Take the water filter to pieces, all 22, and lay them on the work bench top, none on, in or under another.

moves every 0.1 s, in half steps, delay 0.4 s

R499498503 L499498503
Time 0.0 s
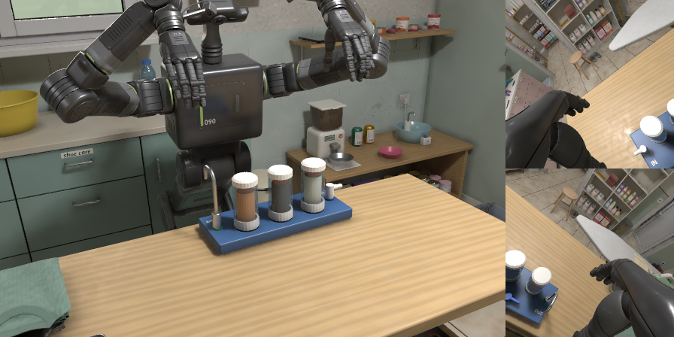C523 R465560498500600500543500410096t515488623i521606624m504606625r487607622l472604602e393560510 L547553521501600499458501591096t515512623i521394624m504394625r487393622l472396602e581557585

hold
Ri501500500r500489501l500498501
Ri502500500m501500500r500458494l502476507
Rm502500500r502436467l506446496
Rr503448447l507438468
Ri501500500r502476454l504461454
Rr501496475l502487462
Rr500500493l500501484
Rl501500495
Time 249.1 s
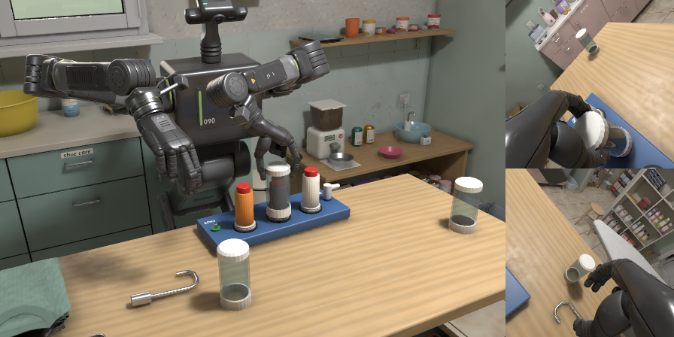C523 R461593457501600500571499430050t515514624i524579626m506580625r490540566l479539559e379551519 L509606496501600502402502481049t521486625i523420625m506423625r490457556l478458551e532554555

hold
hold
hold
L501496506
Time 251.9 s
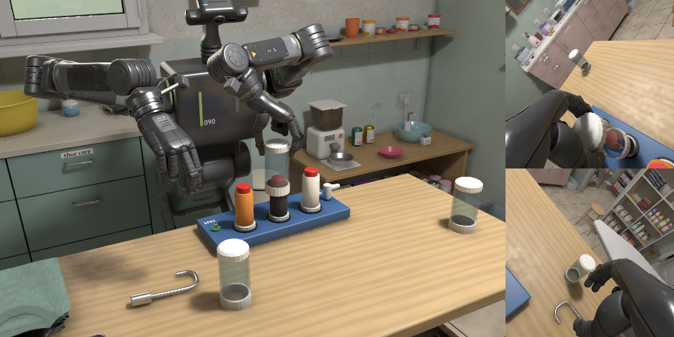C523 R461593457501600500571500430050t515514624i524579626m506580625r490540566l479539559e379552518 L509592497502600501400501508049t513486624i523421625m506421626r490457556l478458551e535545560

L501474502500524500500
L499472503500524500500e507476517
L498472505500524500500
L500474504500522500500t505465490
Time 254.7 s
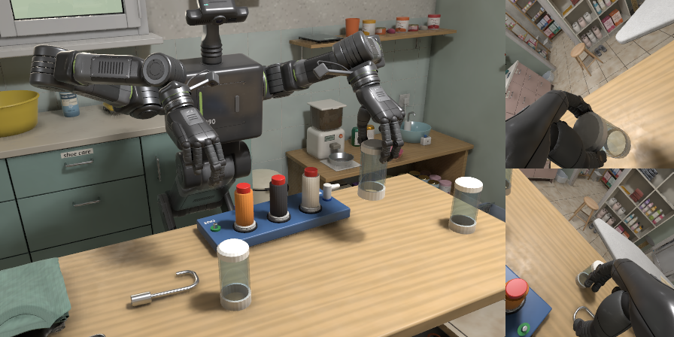C523 R474594470501600500562499421050t515514624i524579626m506580625r490540566l479539559e384546519 L563590483501600499451501587050t516486624i523421625m506422626r490457556l478458551e575554579

R537524539500514500500 L572542490498508501500
R523524526500510500500 L557552492e502530492
R515518519502508499500 L539556492
R506508511 L519552497
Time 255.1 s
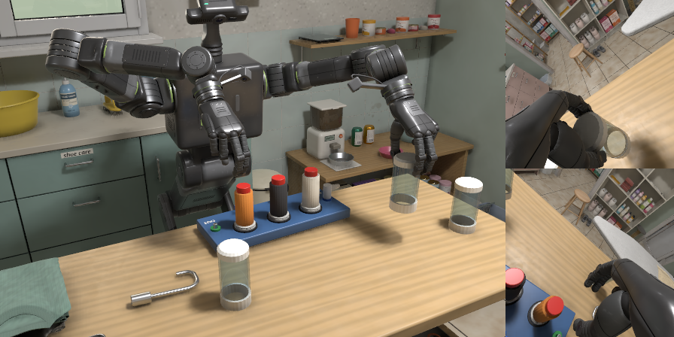C523 R487595483500600500550499413050t515514624i524579626m506580625r490540566l479539559e394539519 L580597481502600499455501590050t516486624i523421625m506422626r490457556l478458551e579561581

R501504506500502500500 L504550500
L500534500
L498522501
R496498502 L499514503
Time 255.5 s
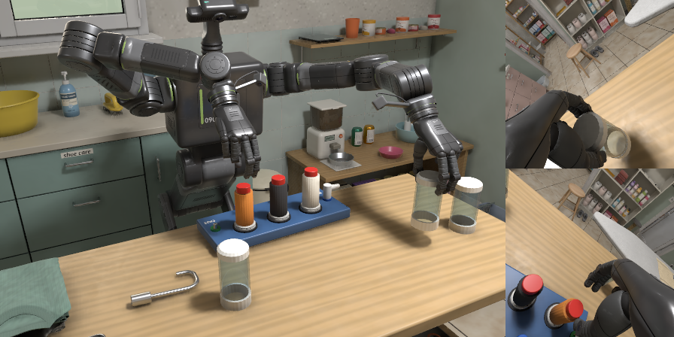C523 R492599488500600500544500410050t515514624i524579626m506580625r490540566l479539559e402535519 L591608479501600499458501591050t516486624i523421625m506422626r490457556l478458551e580567580

L499510503
L499506503
L498504501
hold
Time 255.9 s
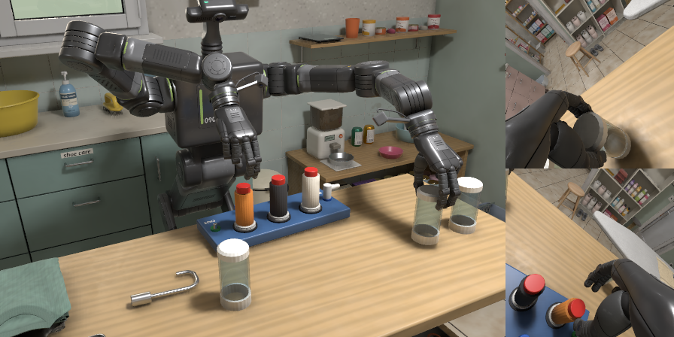C523 R492600488500600500543500410050t515514624i524579626m506580625r490540566l479539559e403535519 L591616479501600499458501591050t516486624i523421625m506422626r490457556l478458551e581571580

Lt501465490
hold
hold
hold
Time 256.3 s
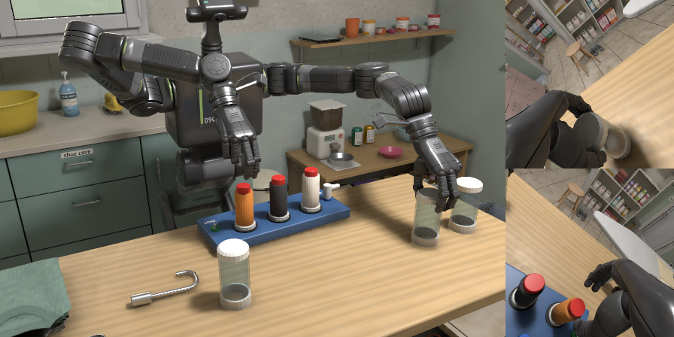C523 R492600488500600500543500410050t515514624i524579626m506580625r490540566l479539559e403535519 L591617479501600499458502591050t516486624i523421625m506422625r490457556l478458551e581572580

hold
R498498501
hold
hold
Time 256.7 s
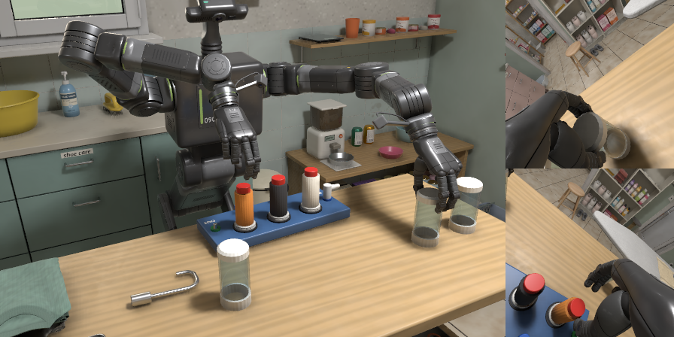C523 R492600488500600500543500410050t515514624i524579626m506580625r490540566l479539559e403535519 L591617479501600499458502591050t514486624i523421625m506422625r490457556l478458551e581572580

L499504503502502499500t501481497i499509499m500509498
Lt501500500i500500501m500501500
Lt500501500i500499500m500499500
Lt500501500i500498500m500498500
Lt500501500i500498500m500498500
Lt500502500i500497500m500497500
Lt500508500i500492500m500492500r500501502l500501503
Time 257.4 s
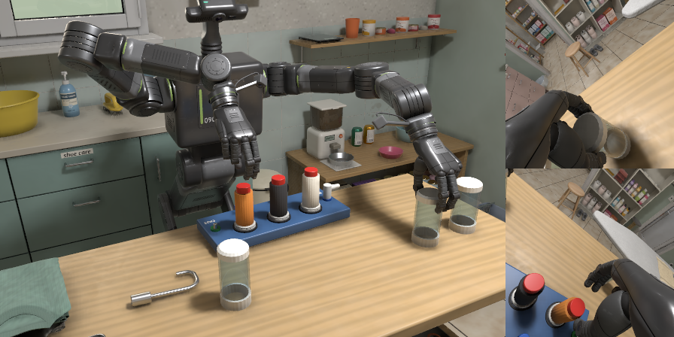C523 R492600488500600500543500410050t515514624i524579626m506580625r490540566l479539559e403535519 L591617479502600499459502591052t515488624i524420626m506421626r490457556l478458551e581572580

R498498501 Lt500512500i500487500m500488500r500502506
Li500488500m500488500r500501505l501502506
R498498501 Li500494500m501493500r500501503l501501503
L498496501r500500502l500500502
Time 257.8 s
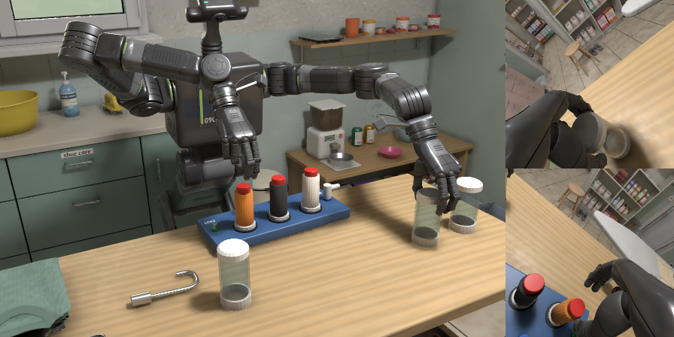C523 R492600488500600500543500410050t515514624i524579626m506580625r490540566l479539559e403535519 L592618479501600499459501591057t515490624i524417626m506418626r490457556l478458551e581573580

Lr500500502l500500502
Lt500499500r500500502
Lr500500502
Lr500500502l500500502
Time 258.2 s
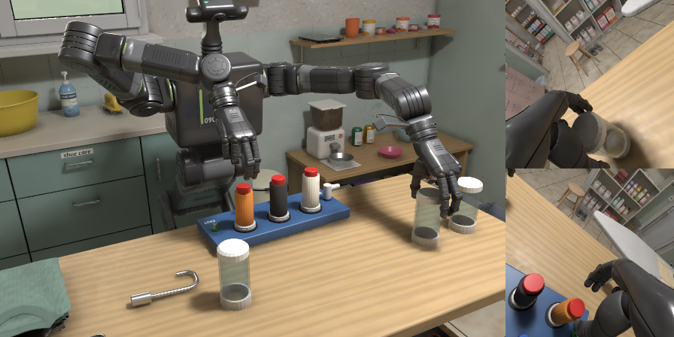C523 R492600488500600500543500410050t515514624i524579626m506580625r490540566l479539559e403535518 L592618479501600499459501591081t514501624i524405626m506406626r490459562l478460556e581573580

Lr500500502
hold
Lr500501501
hold
L496498502l501501500
L496496500
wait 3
R498504501500496500500i500499500m500499500 L498484501
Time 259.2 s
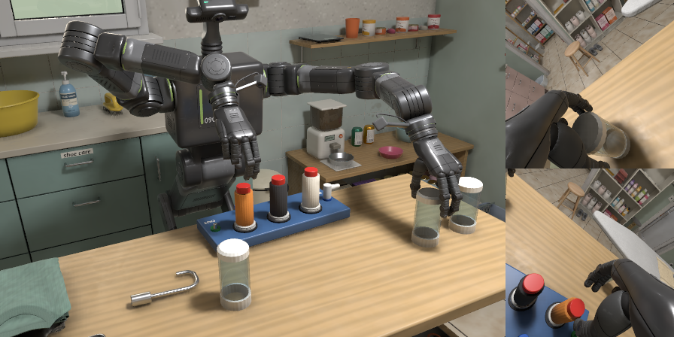C523 R492600488500600500543500410050t515514624i524579626m506580625r490540566l479539559e403535519 L591618479501600499459501591080t515501624i524405626m507406626r490460566l478461559e581573580

R496512502500492500500t500501500m500500501 L500470500
R494516501500490500500m500499500 L499450503
R493516499500490500500 L495440507
R495514498500490500500 L476436515500506500500
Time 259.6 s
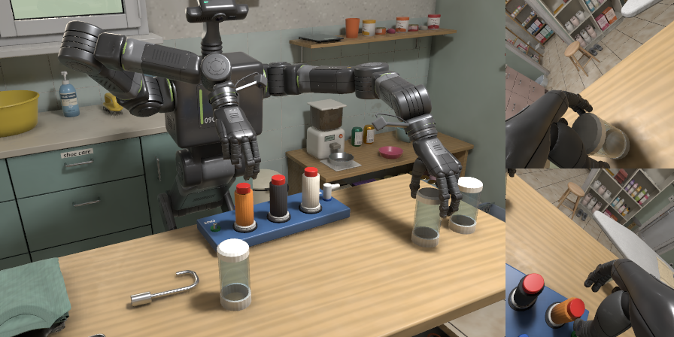C523 R492600488500600500544500410050t515514624i524579626m506580625r490540566l479539559e403535519 L591618478501600499459501591080t515501624i524405626m507406626r490460566l479461559e581573580

R496514500500490500500t500501500 L456442524500514500500
R496516502499490498500i500499500m500499500 L436458537500522500500
R496516502499490498500m500500501 L423470547500528500500t500499500i500501499m500501499e526484540
R497516499500490500500t500505500i500497500m500498500r500500499e496512493 L416478550500528500500t501496501i500499500m500501500
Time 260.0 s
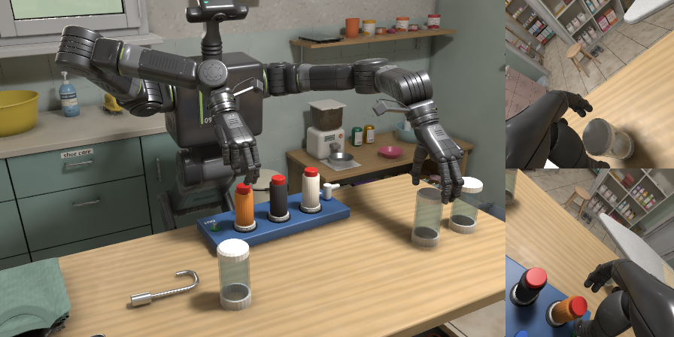C523 R491603488500600500550500413048t515515624i524579626m506579625r490540566l479539559e401537518 L591608479501600499459501591080t515501624i524405626m507406626r490460566l479461559e580569580

R500516500500492500500t500501500i500499500m500499500r500500501 L415478549501528502500t501489501i500503501m500504500r500499498l500499499e517490532
R502504499499494498500r500500501 L413474545499528503500t500497500i500504500m500503500r500499500l500500501
Rt500498500r500500501 L412492548503528501500t500493500i500505500m500504500r500500499l500500499
L413484545500528500500t500502499i500498499m500502500r500500501l500500501
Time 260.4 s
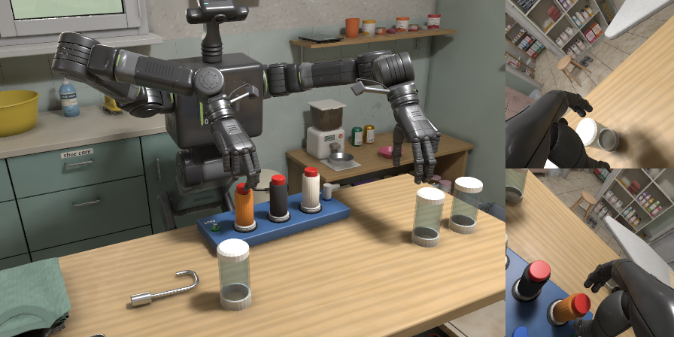C523 R491607488500600500556499417047t515516624i524578626m506578626r490540566l479539559e399540516 L578600486502600498474502597079t515500624i524406625m507406625r490460566l479461559e584565586

L412480548501530502500t500499500i500501500m500504500
L413480550501530502500i500504500r500500501e504488511
L413482550501530502500t500497500i500504500m500505500
L418492542500528500500i500504500
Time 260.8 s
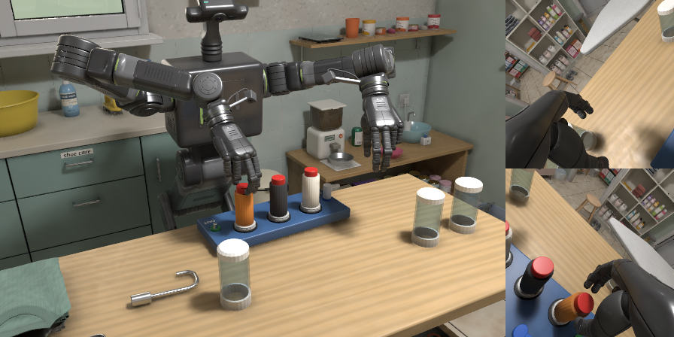C523 R491609487501600500559499419045t515517624i524577626m506577625r490540567l479539560e398542515 L560597496502600498493502600068t515493625i524410626m507410625r490460565l479461559e587564592

L425504534500530500500t500496500i500504500m500505500
L435516519501528502500t500496500i500504500m500503500
L446520509501524502500t500496500i500504500m500504500
L460518501500516500500t500496500i500504500
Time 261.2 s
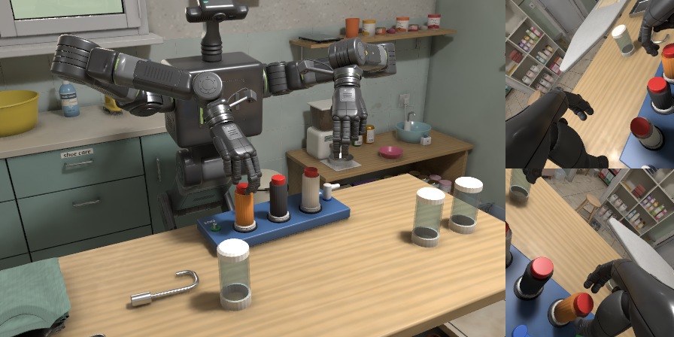C523 R491609487501600500559499419046t515516624i524577626m506577625r490540567l479539560e398542516 L543594505501600498514502599064t515492625i524412626m507415625r490460566l479461560e588562595

L469514501500512500500i500504500
L483506502t500494499m500504499r500500499l500500499
Lt500499500m500501500r500501500l500501500
Li500501500r500501500l501500500
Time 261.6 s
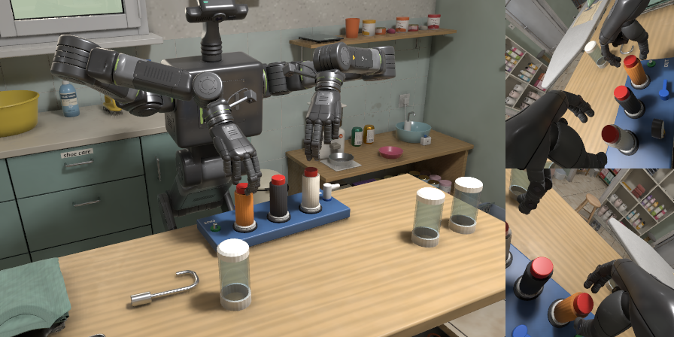C523 R491609487501600500559499419046t515516624i524577626m506577625r490540567l479539560e398542515 L531597509500600498531502595055t515488625i523417626m506419625r490460566l479461560e588563593

Lr500500501
Lt500501500m500499500
L500498500500502500500
Rt500503500i500497500m500497500
R499498503t500505499r500500499
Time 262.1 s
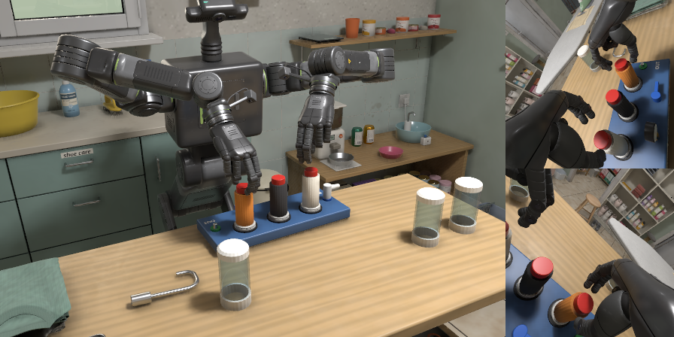C523 R491609487501600500559499419046t515516624i524577626m506577625r490540567l479539560e398542516 L528598509500600498534502594049t515485624i523420626m506421625r490460566l479461560e587564591

R500498504t500502500m500498500
Rt500504500i500494500m500495500
Rt500503500m500495500
Rt500504500i500494500m500495500 L499498503
Rt500504500i500494500m500495500
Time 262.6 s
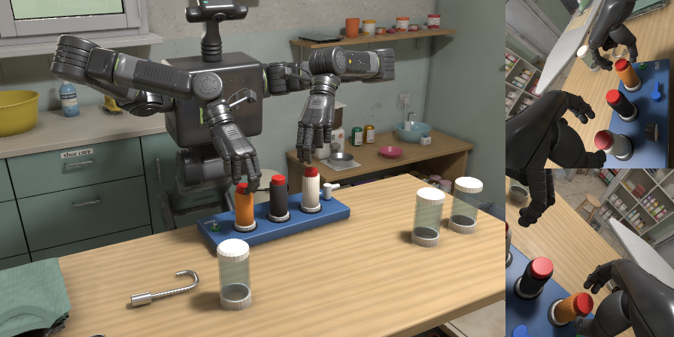C523 R491609487501600500559499419041t515519624i524575626m506575625r490540566l479539560e398542516 L528598509500600498535502594050t515485624i523420626m506421625r490460567l479461560e587565591

Ri500494500m500495500
Rt500504500i500494500m500495500
Rt500499500i500499500m500495500
Rt500504499i500497499m500498499
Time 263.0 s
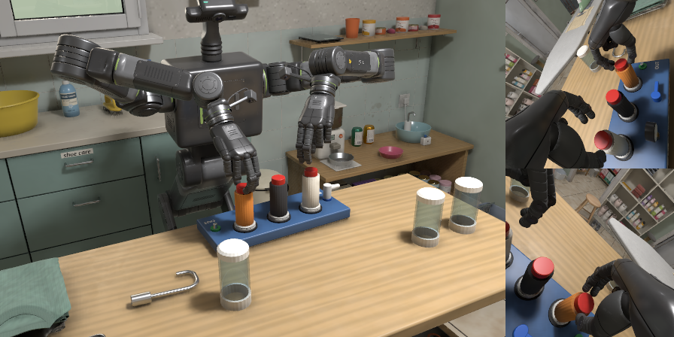C523 R491609488501600500558499419032t515522624i524569626m506570625r490540566l479539559e399542516 L528598509500600498535502594050t515485624i523420626m506421625r490460567l479461560e587565591

Rt501513497i499493498m500496498r500500498l500500498
Rt502521495i498490497m500493497r500500497
Rt501517496i499492497m500494497l501500497
Ri499491497r500500497
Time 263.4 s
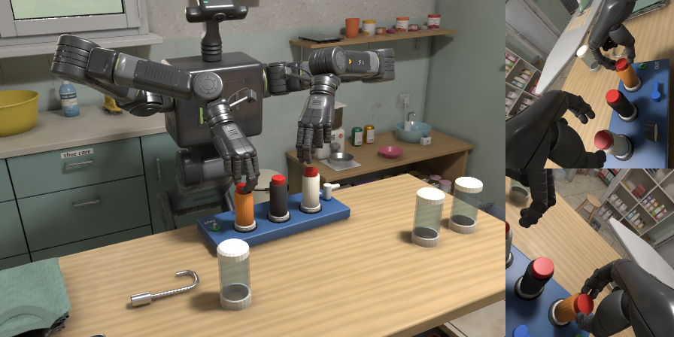C523 R491609488501600500559499419027t515523625i524565626m506565626r490540566l479539559e399542516 L528598509500600498535502594050t515485624i523420626m506421625r490460567l479461560e587565591

Rm499493497r500500497l501501497
Ri498491498m499493498
R498494501r500500497l500500498
R498492501l500500498
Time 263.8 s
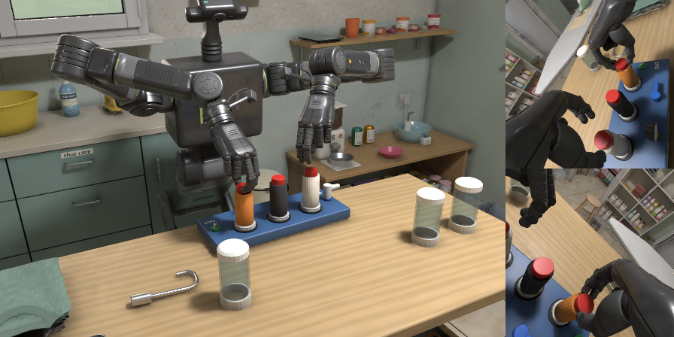C523 R491609488501600500559499419025t515525624i524564626m507565625r490540563l479539557e399542515 L528598509500600498535502594050t515485624i523420626m506421625r490460567l479461560e587565591

R498490501r500501497l500500498
R498490501
R499490503
Rt502515496r500501498l500501499
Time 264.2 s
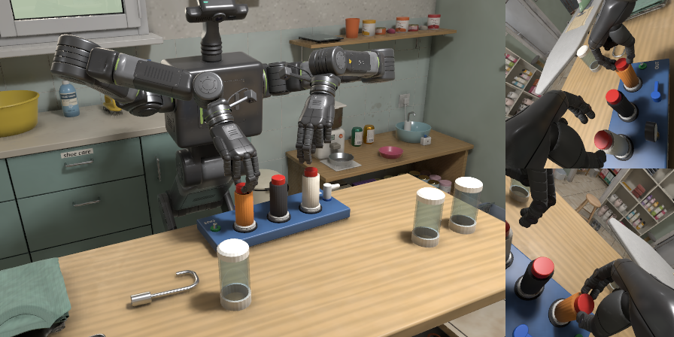C523 R491609488501600500559499419024t515525624i524564626m506565625r490540560l479540554e398542516 L528598509500600498535502594050t515485624i523420626m506421625r490460567l479461560e587565591

hold
hold
R499492503r499501499l500501499 L502510499t500499500i500501500m500501500
R499486503 L504520495t500498500i500502500m500502500
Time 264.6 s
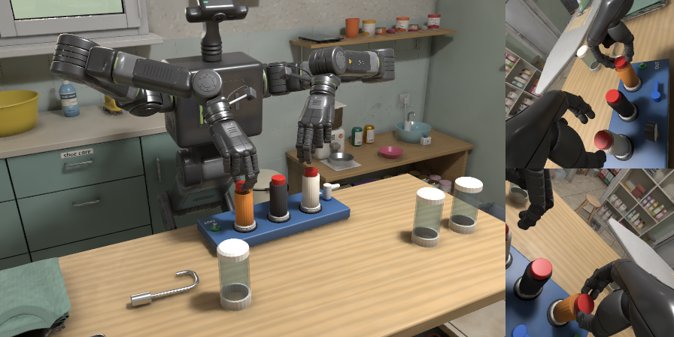C523 R491607487501600500558499419024t515525624i524564626m506565625r490541558l479540553e398541516 L528598509500600498535502594050t515485624i523420626m506421625r490460567l479461560e587565591

R500482500 L507528496t500495500i500503500r500500499e503508501
R499482498e502492504 L506528499t500498500m500502500
R498484501 L504528503t500496500i500503500m500502500
R499482503500500500500 L499522503t500501500i500501500m500501500
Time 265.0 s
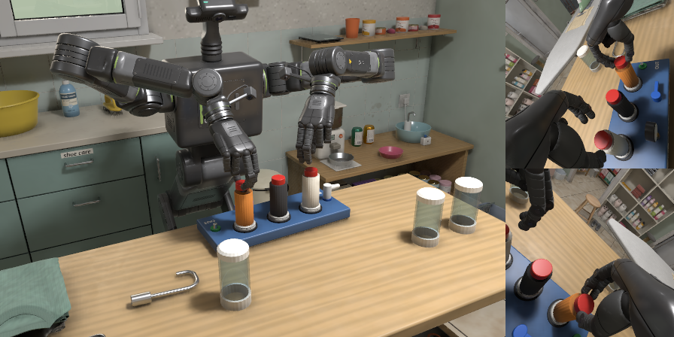C523 R491607488501600500559499419024t515525624i524564626m506565625r490542556l478541551e398541516 L528599509500600498535502594050t515485624i523421626m506421625r490460567l479461560e587565591

R497492504 L497518504
hold
hold
hold
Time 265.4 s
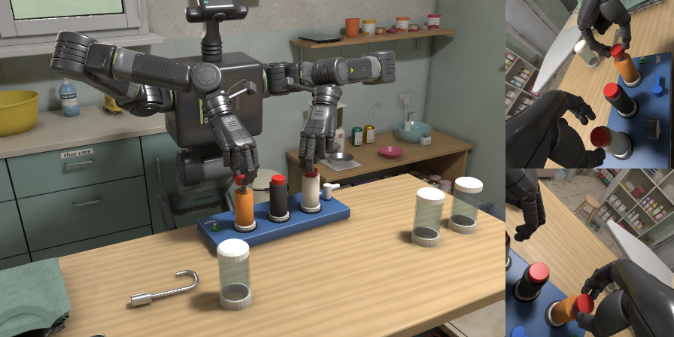C523 R491603487501600500559499419024t515525624i524564626m506565625r490542556l478542551e398539517 L530605508500600498535502594044t515482624i523424626m506423625r490460566l479461560e588566591

Lt500498500i500502500m500502500
Lt500495500i500503500
Lt500498500
Lt500495500i500506500m500505500
Lt500496500i500506500
Li500506500m500505500
